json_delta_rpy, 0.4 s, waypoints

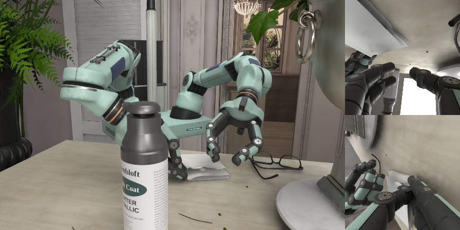R 785 -336 46, 27 71 -65, -31 -58 -76, 0, tips 0 20 173, 15 20 191, -15 22 191. L 845 -246 66, 43 -72 -54, 79 59 -17, 27, tips 0 25 177, 15 -24 178, -15 -24 178. Camera 1300 -670 294, -84 50 -22, 51 86 0

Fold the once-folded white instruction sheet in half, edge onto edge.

{"right": {"position": {"x": -1.0, "y": -1.7, "z": -2.0}, "rotation": {"roll": 13.6, "pitch": -5.7, "yaw": -0.2}, "thumb": {"thumb_x": 0.0, "thumb_y": 24.0, "thumb_z": -18.0}, "index": {"index_x": 0.0, "index_y": -6.6, "index_z": -0.6}, "middle": {"middle_x": 0.0, "middle_y": -4.0, "middle_z": -1.0}}, "left": {"position": {"x": -0.1, "y": 0.1, "z": 0.7}, "rotation": {"roll": 0.0, "pitch": -0.2, "yaw": 0.1}, "thumb": {"thumb_x": 0.0, "thumb_y": -0.7, "thumb_z": -0.6}, "index": {"index_x": 0.0, "index_y": 0.4, "index_z": -0.8}, "middle": {"middle_x": 0.0, "middle_y": -0.2, "middle_z": 0.0}}}
